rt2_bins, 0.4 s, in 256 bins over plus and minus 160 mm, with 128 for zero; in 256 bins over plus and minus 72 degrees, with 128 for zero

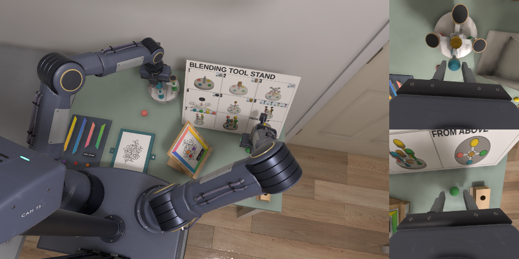R 373 -447 53, 18 0 -98, 0 -100 0, 44. L 544 -33 125, 0 0 -100, 1 -100 0, 38. Base. Camera -9 -276 1105, 36 6 -93, 17 -99 0

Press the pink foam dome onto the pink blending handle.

0 128 128 128 128 128 128 152 128 128 129 128 128 128 152 128 128 128
